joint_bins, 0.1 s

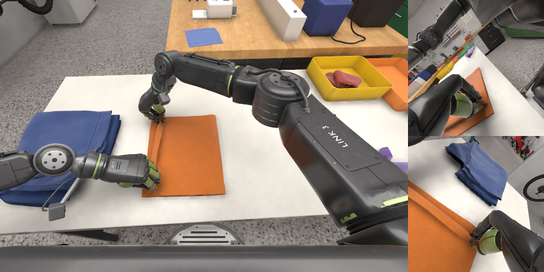R joints 83 -10 -93 48 104 -62 -41, 499 165 25, 1 -16 -99, -6 99 -16, 1, tips 15 35 125, 20 51 126, 4 52 125, -13 47 122, -28 49 109. L joints 55 82 -84 136 115 -32 -63, 257 149 27, 2 -31 -95, -5 95 -31, 1, tips 14 -37 125, 22 -54 127, 4 -53 127, -13 -48 122, -28 -49 109. Torso joints 349. Base. Head 0 55. Camera 94 3 506, 57 0 -82, 0 -100 0

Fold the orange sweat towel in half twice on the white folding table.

128 128 128 128 128 128 128 0 128 128 128 128 128 128 128 128 128 128 128 128 128 128 128 128 127 128 128 127 128 129 0 128 128 128 128 128 128 128 128 128 128 128 128 128 128 128 128 128 128 128 128 128
